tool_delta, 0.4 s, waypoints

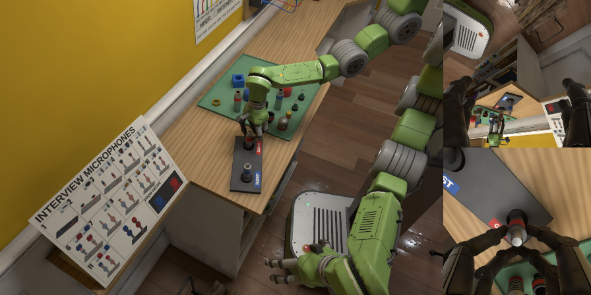R 123 871 816, 0 100 1, -65 0 76, 20, tips 18 -18 146, 18 18 146, -18 7 146, -18 -5 146. L 193 765 295, -18 87 47, -94 0 -35, 126, tips 18 74 147, 18 -74 147, -18 -74 147, -18 74 147. Base. Camera 946, 0 76 65, 100 0 0

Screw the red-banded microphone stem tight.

R501494499501500536483t501517493i500474488m500473485r500525485 L500500500 B500500500
